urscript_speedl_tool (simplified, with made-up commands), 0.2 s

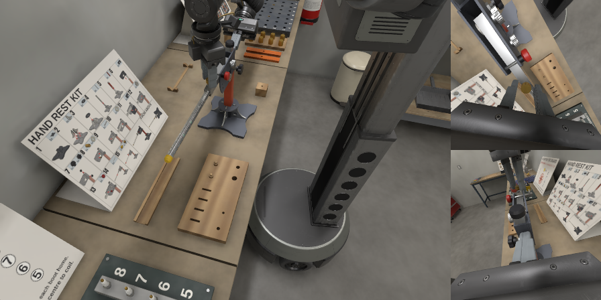R 25 508 836, -30 42 -85, -94 0 33, 0. L -39 474 647, 1 100 2, 43 2 -90, 32. Base. Camera 771, 1 77 64, 100 -1 0

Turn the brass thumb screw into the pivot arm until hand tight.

right: speedl(in_tool([0.000, 0.000, 0.000, 0.00, 0.00, 0.00]), a=5)
right: rq_move(255)
left: speedl(in_tool([-0.002, 0.000, -0.002, -0.02, -0.02, -1.77]), a=5)
left: rq_move(180)
set_base([0.000, 0.000, 0.00])
